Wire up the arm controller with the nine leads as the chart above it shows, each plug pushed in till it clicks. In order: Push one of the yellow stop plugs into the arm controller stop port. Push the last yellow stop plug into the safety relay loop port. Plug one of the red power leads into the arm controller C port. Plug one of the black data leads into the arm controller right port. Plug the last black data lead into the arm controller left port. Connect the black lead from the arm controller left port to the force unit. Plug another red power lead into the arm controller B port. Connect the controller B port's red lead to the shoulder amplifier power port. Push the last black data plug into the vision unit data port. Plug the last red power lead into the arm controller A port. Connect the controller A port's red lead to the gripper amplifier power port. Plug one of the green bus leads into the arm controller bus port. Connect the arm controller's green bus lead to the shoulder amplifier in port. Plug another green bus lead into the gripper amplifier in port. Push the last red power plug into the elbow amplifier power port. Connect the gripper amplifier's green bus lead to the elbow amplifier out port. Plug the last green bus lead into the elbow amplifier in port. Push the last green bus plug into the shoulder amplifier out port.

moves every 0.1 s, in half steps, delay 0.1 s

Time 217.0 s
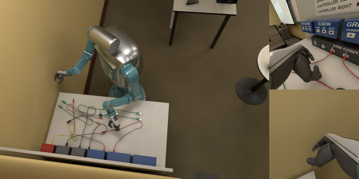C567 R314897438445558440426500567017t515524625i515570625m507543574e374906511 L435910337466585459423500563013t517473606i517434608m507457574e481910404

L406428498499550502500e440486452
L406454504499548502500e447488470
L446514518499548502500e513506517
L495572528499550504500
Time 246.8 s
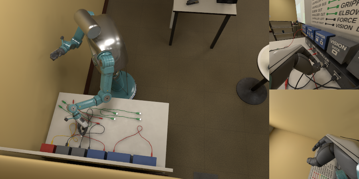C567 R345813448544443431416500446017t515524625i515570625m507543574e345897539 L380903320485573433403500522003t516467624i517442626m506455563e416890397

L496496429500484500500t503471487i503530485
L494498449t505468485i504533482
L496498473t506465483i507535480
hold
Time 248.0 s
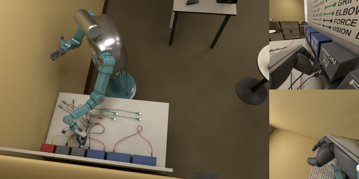C567 R345813448544443431416500446017t515524625i515570625m507543574e345897539 L380902306491573432401500513003t517466624i516441626m507454562e408882393

hold
hold
hold
L499496491519496494500
L497492484535494489500
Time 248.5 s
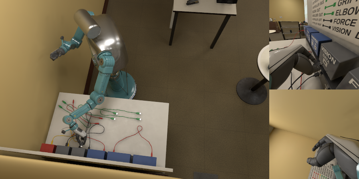C567 R345813448544443431416500446017t515524625i515570625m507543574e345897539 L380902306493577436401501512003t517466624i516441626m507454562e406879392

L496490488528496491500t501481493i504520492
L497496495t501478492i504524491
Lt501479492i504522491
Lt501484495i501519493
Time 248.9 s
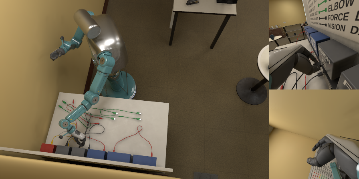C567 R345813448544442431416500446017t515524625i515570625m507543574e345897539 L379901304498584446401504510003t516466624i518441626m507454562e400871389

hold
hold
Lt503483494
L503500499501498503500
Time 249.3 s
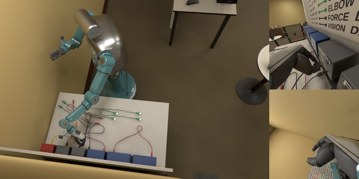C567 R345813448544443431416500446017t515524625i515570625m507543574e345897539 L379901304498584446401504510004t515467624i518442626m507454562e400871389

L503498497503492503500
L502498494503492503500
L500500494
L498500493500498500500
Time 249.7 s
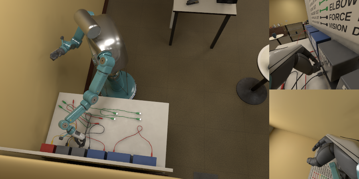C567 R345813448544443431416500446017t515524625i515570625m507543574e345897539 L380901303498585448400502506003t516467624i518442626m507454562e398867388

L496498492
L496498492
Lt505479493i502521491
Lt505476491i502525489
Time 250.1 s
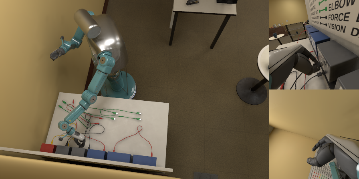C567 R345813448544442431416500446017t515524625i515570625m507543574e345897539 L380901302499585448400502505003t515466624i520441627m507454562e397864388

Lt506473489i501529486
Lt506471487i497532482
Lt509468484i503535480
Lt510471487i505530485
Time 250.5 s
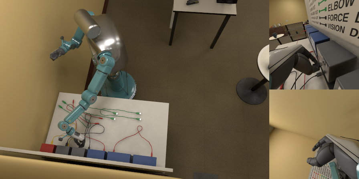C567 R345813448544442431416500446017t515524625i515570625m507543574e345897539 L379900302499585447400502505003t514466624i517442626m507454562e397864388

Lt509473489i505526488
Lt507480493i503518493m500500499
Lt506478492i504520492
Lt506477491i504521491
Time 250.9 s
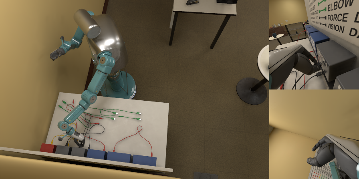C567 R345813448544442431416500446017t515524625i515570625m507543574e345897539 L379901302498585447400502506004t517467625i517442626m507454562e397864388

L501500496t506471488i504527487m500500501
L499498491t506469486i502532483
L496498488t507466484i502535481
L496498486t508465482i505535480
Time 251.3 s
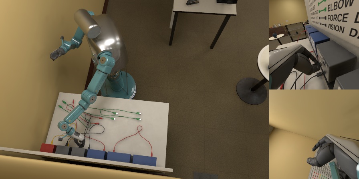C567 R345813448544442431416500446017t515524625i515570625m507543574e345897539 L379900302499585448400502505003t515466624i517442626m507454563e396862387

L497498484i507534481
L497500482t509465482
L497502482
L499502485
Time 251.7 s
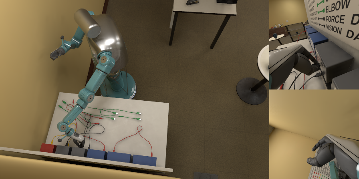C567 R345813448544442431416500446017t515524625i515570625m507543574e345897539 L379900300499586448400502505002t513464623i515441626m507454563e392853387

Lt506467484i508537480
hold
hold
hold
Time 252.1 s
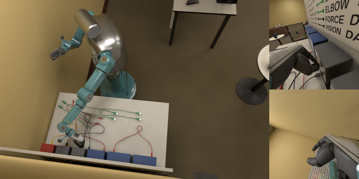C567 R345813448544442431416500446017t515524625i515570625m507543574e345897539 L379900300499585448400502505001t510464623i515440626m507454563e392852386

hold
hold
L499502497500500500500
hold
hold
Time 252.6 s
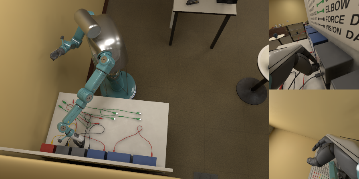C567 R345813448544442431416500446017t515524625i515570625m507543574e345897539 L379900300500586448400502504001t510464623i515441626m507454563e392853386

hold
L499502497500500500500
hold
Lt510468484
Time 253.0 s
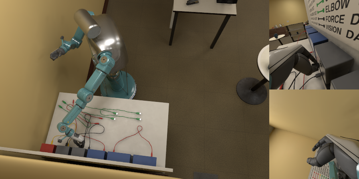C567 R345813448544442431416500446017t515524625i515570625m507543574e345897539 L379900300500586448400503504001t510464623i516441626m507454563e392852386

hold
hold
L497502495497502501500t505483494i504520492
L496502492497504503500t499500500i500501500
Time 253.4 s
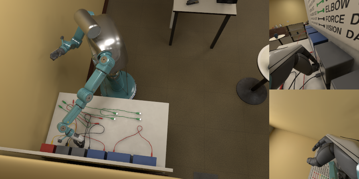C567 R345813448544442431416500446017t515524625i515570625m507543574e345897539 L379900300500585448400503504001t511464623i516440626m507454563e392853386

L498502493495504503500t500501500i500499500
L500502494495502503500t500502500i499499499
L501504498495502503500t501502500i499499499
L503502503495502503500t501503500i499499500
